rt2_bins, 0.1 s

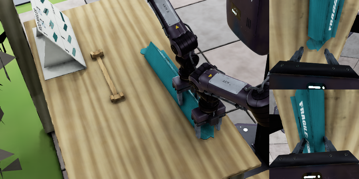R 321 -41 31, 0 0 -100, 100 0 0, 61. L 333 137 35, 0 0 -100, -100 -1 0, 70. Base. Camera 827 998 1246, -19 -69 -70, -92 37 -11

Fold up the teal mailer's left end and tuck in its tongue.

0 128 128 128 128 128 128 126 128 128 128 128 128 128 92 128 128 128
